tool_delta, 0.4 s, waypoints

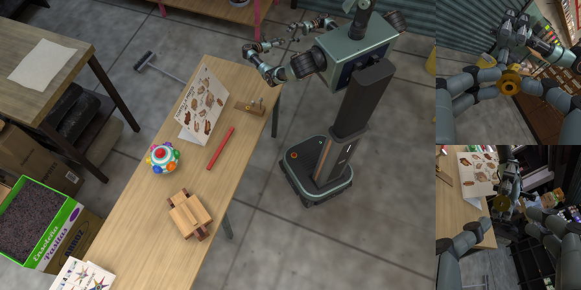R 277 1567 1546, -91 1 -42, -17 -92 35, 42, tips 0 -30 146, 12 29 147, -12 29 147. L 227 1573 1513, 92 9 37, 34 -61 -71, 21, tips 0 22 130, 12 -16 131, -12 -17 131. Base. Camera 1845, -10 88 46, 99 11 0

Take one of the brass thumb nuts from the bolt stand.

R500500499500500500501t500500500i500500500m500500500 L516499521499512495485t500496498i500504499m500504499
